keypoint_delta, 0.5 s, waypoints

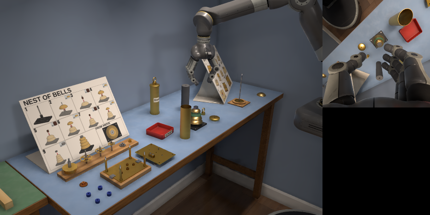R 192 451 1418, 0 100 0, -99 0 -13, 47, tips 0 -41 176, 30 29 178, 0 29 178, -30 29 178. Camera 701, 0 39 92, 100 0 0

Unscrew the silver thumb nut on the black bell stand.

R499500500485500497515500503t500513499i500496500m500496500r500496500
